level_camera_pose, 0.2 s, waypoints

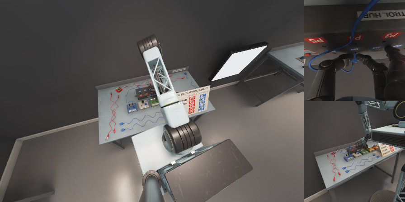R 44 959 819, -29 67 68, -95 -13 -28, 4, tips 0 -14 173, 30 95 176, 0 14 176, -30 95 176. Camera 1894, 0 85 53, 100 0 0
R511740455471567568405487472004t500500500i500500500m500500500r500500500

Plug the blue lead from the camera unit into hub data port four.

R511740455471567569405489471011t500491502i500512494m500505501r500517491
